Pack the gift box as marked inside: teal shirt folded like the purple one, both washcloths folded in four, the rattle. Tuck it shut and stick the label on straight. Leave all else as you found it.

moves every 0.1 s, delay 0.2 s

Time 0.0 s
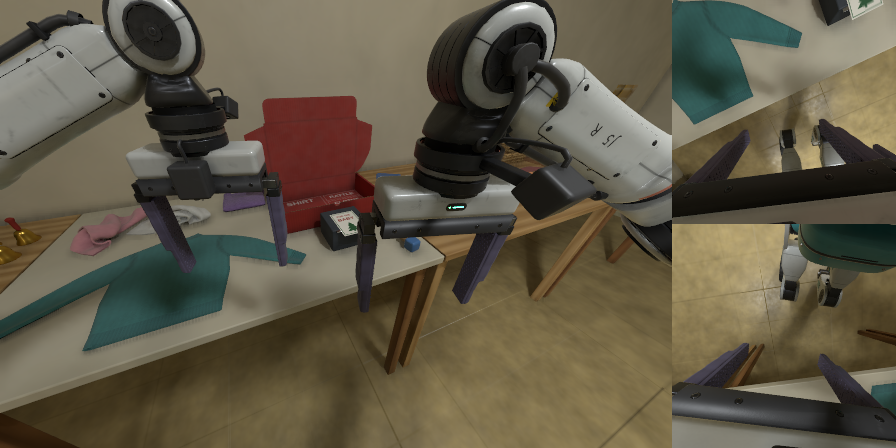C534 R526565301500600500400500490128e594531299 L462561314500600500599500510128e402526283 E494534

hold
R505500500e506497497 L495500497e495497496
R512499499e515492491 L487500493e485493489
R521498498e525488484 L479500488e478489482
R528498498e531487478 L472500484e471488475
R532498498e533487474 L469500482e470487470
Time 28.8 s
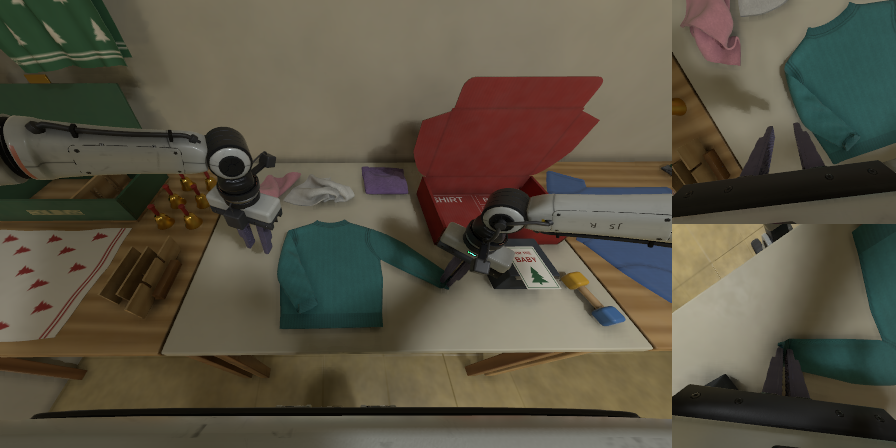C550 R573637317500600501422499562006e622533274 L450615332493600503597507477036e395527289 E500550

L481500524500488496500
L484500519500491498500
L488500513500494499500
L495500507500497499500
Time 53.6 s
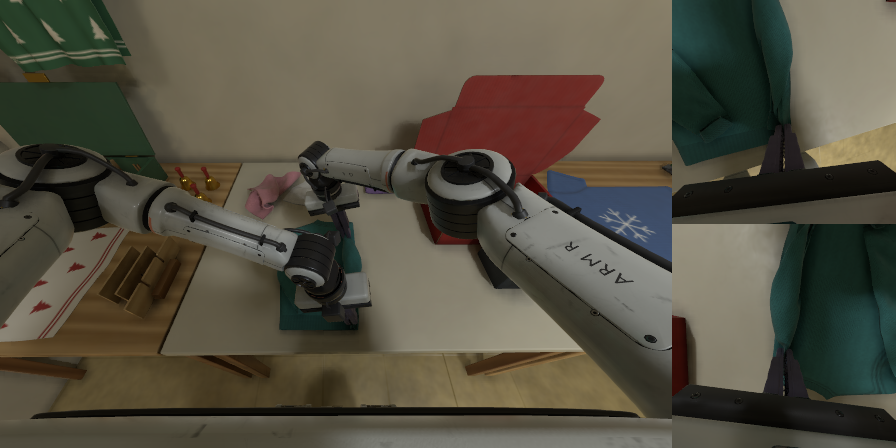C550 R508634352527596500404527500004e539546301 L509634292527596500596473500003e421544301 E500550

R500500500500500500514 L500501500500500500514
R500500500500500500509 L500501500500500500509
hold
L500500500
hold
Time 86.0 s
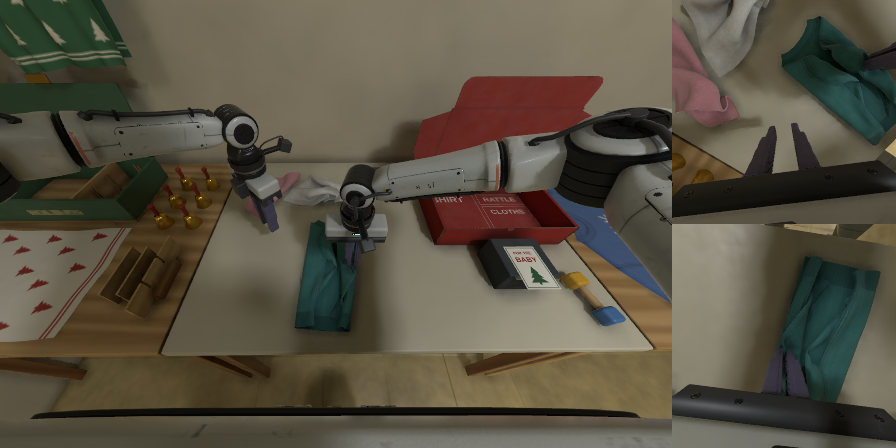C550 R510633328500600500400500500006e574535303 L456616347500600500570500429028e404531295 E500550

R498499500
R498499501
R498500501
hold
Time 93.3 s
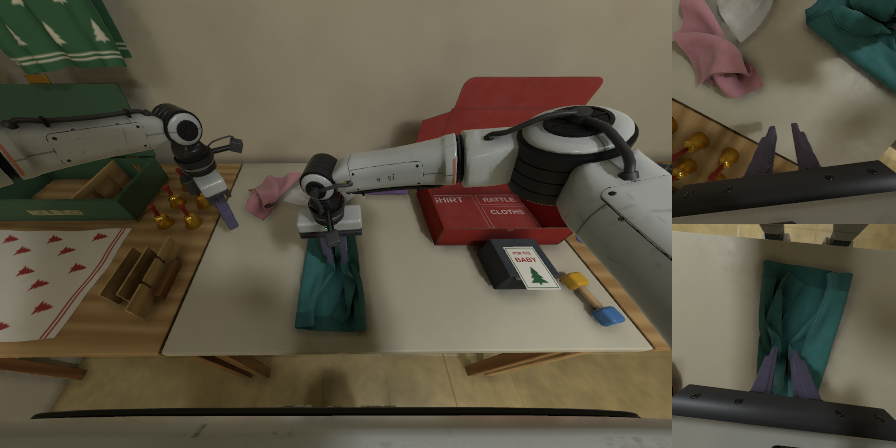C550 R501625327507600501400507500024e565534304 L429616349500600500564500423028e391532286 E500550

R516492495500500502500
R518493494500500502500
R519495494499500502505
R520497494499500502500
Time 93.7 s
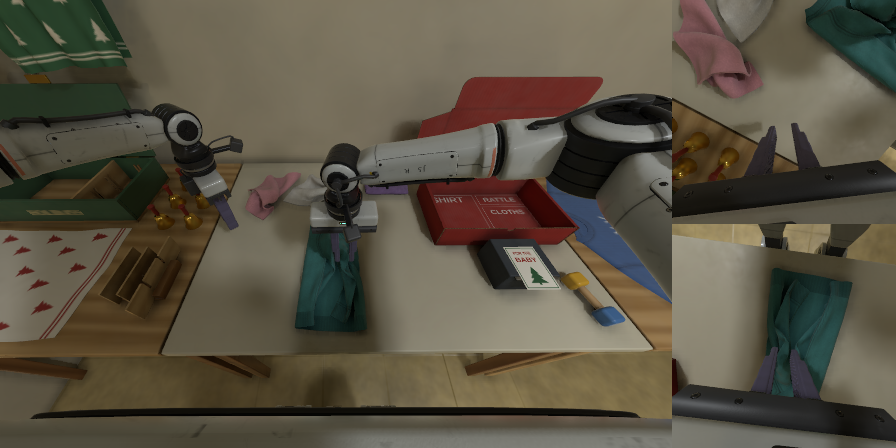C550 R507621325503600501400503500024e575531303 L429616349500600500564500423028e391532286 E500550

R520498494500500502500
R519499493
R517500493500500500497
R517501492
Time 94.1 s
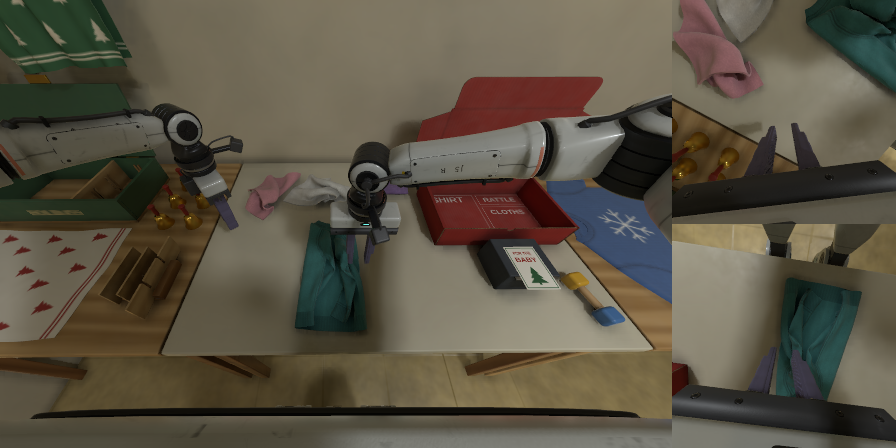C550 R516619322500600501400500500029e586530300 L429616349500600500564500423028e391532286 E500550

R517502492
R516503492
R516503492
R515503491
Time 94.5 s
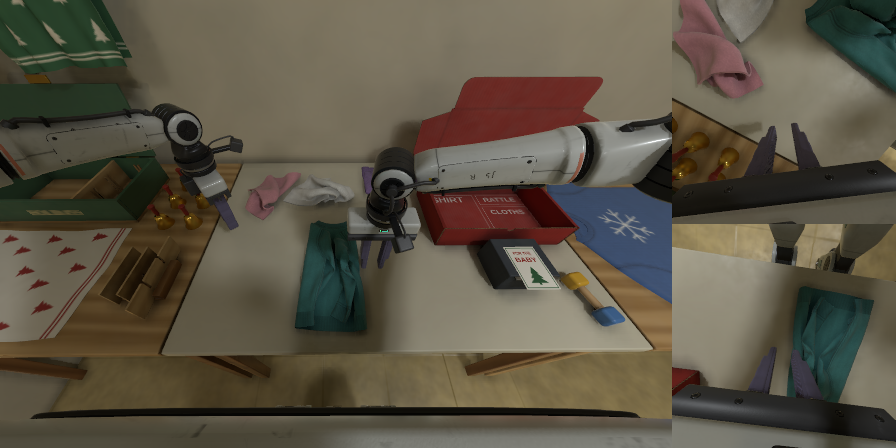C550 R523620319500600501400500500026e593530297 L429616349500600500564500423028e391532286 E500550

R513503492
R511503493
R508503495
R504502497
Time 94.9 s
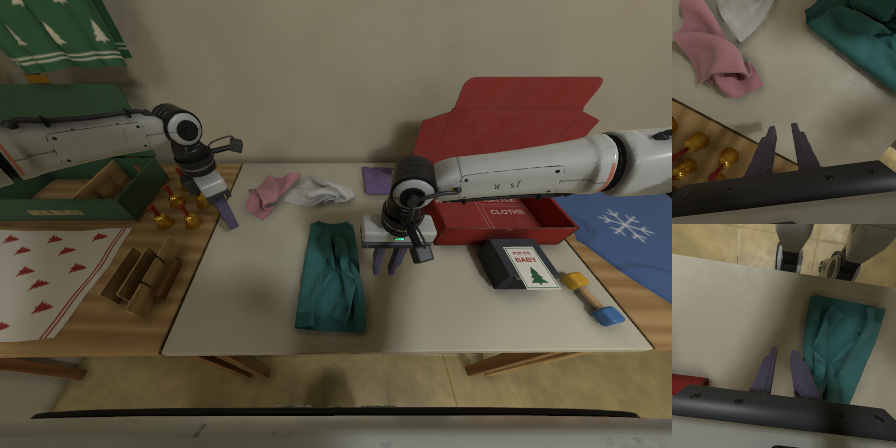C550 R529621315500600501400500500026e598530294 L429616349500600500564500423028e391532286 E500550

hold
hold
R497500494
R495500486e497495501
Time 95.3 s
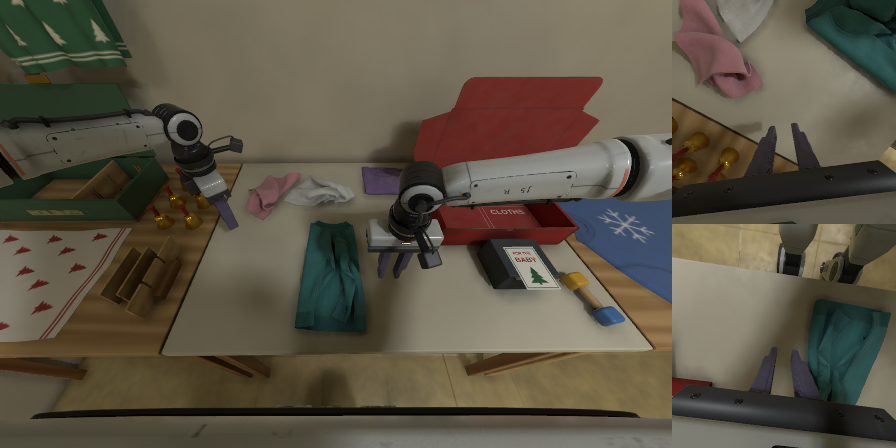C550 R531622314500600500400500500026e599530294 L429616349500600500564500423028e391532286 E500550

R492501479e496497502
R490502476499501500500e495500503
R488503477
R488504479
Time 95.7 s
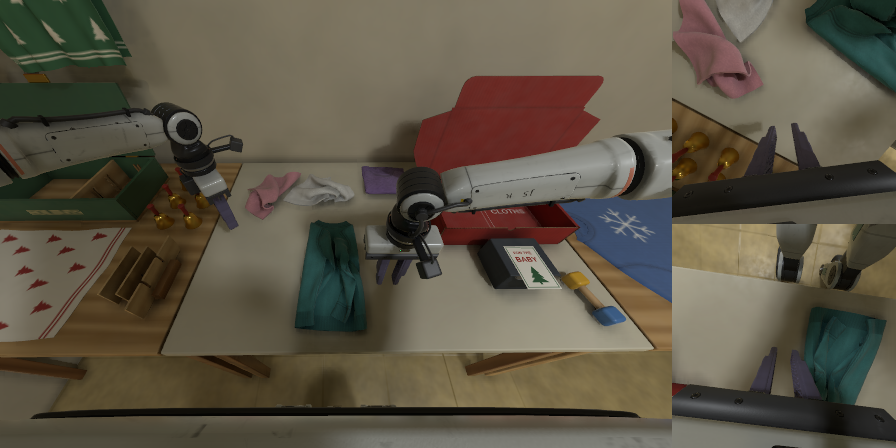C550 R528622307500600500400500500026e598529294 L429615349500600500564500423028e391532286 E500550

R489505481
R489507482
R487511485
R486514488
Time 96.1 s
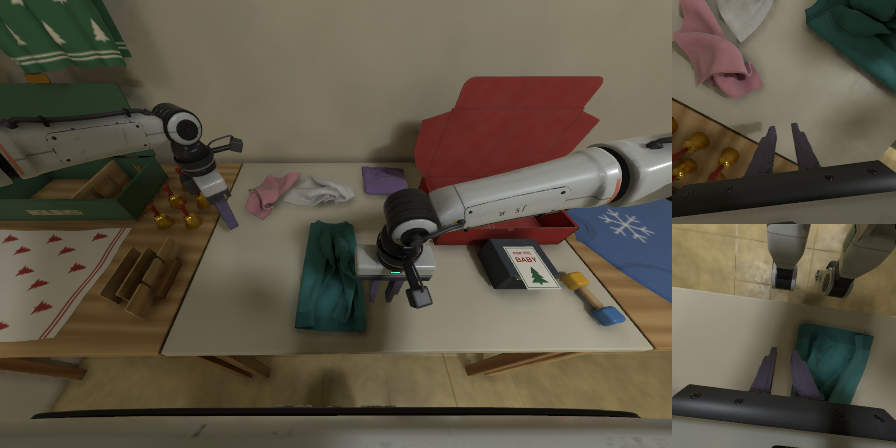C550 R523624298500600500400500501026e593531297 L429616349500600500564500423028e391532286 E500550

R489517493
R493517496
R496515498
R499511500
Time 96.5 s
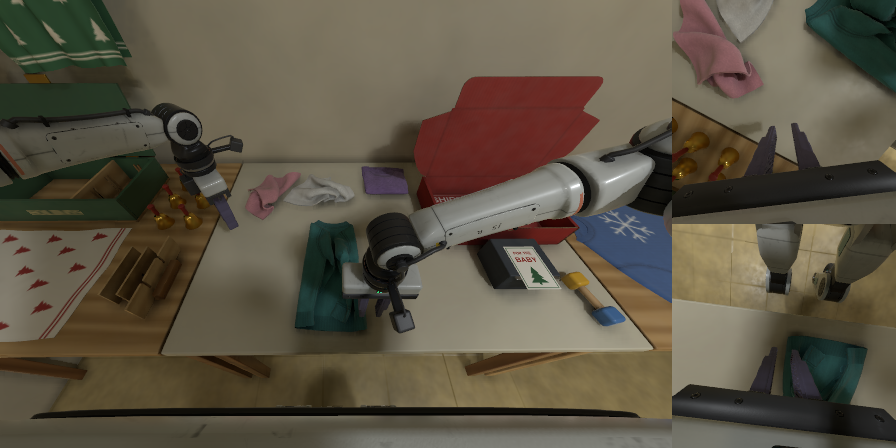C550 R518630294500600500400500501026e587536299 L429616349500600500564500423028e391532286 E500550

R500506500
hold
hold
R500500500
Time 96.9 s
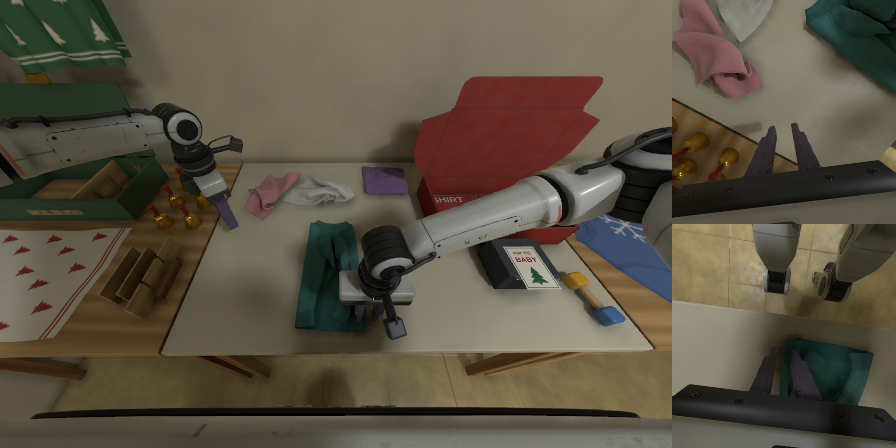C550 R518634294500600500400500501026e587538300 L429616349500600500564500423028e391532286 E500550

R500501500
R500502500
R500503501
R500504501
R500504501
R500504500
